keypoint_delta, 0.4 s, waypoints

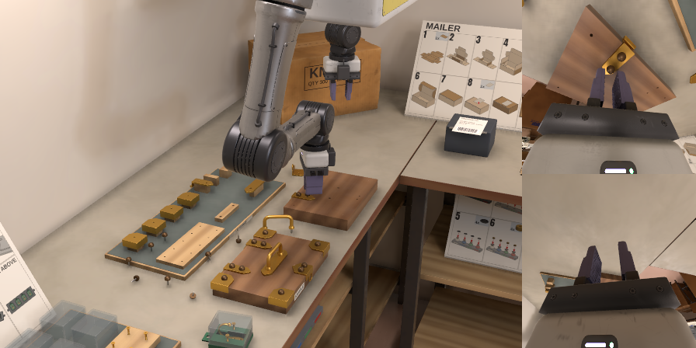R 214 701 1992, 0 100 0, 100 0 4, 30. L 116 790 1598, 0 100 0, -9 0 100, 16. Base. Camera 1648, 0 43 90, 100 1 0

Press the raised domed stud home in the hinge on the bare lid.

R500500500500500500500500500 L501500500500500484497500516 B500500500
